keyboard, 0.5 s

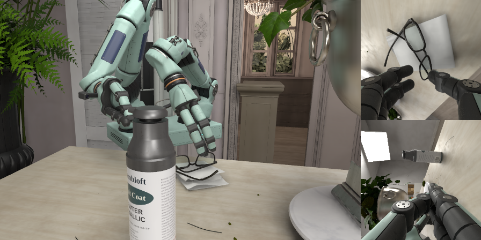R -129 129 704, 53 14 -84, -7 99 12, 0, tips 0 20 173, 15 24 191, -15 24 191. L 62 231 717, 40 83 -40, -1 44 90, 26, tips 0 25 177, 15 -24 178, -15 -24 178. Camera 294, 0 22 98, 100 0 0

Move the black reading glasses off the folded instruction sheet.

L> f16 x1
